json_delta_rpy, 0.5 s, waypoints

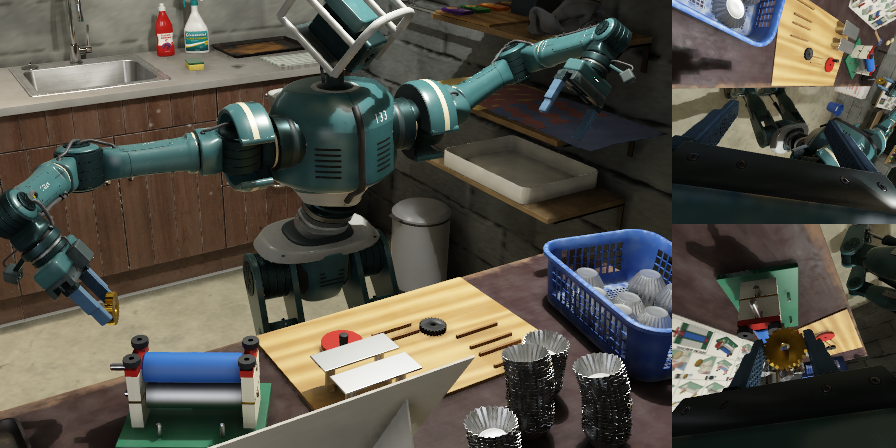R 358 -567 192, 25 55 -80, -93 37 -4, 49. L 264 419 346, 10 -61 -79, -2 -79 61, 110. Base. Camera 1522 -715 851, -82 39 -42, 43 90 0

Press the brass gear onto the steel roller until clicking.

{"right": {"position": {"x": 7.4, "y": -19.7, "z": -117.3}, "rotation": {"roll": 0.6, "pitch": 2.4, "yaw": -4.6}, "grip": 0.36}, "left": {"position": {"x": -0.1, "y": 0.3, "z": -0.2}}, "base": {"forward": 0.0, "left": 0.1, "turn_left": 0.0}}
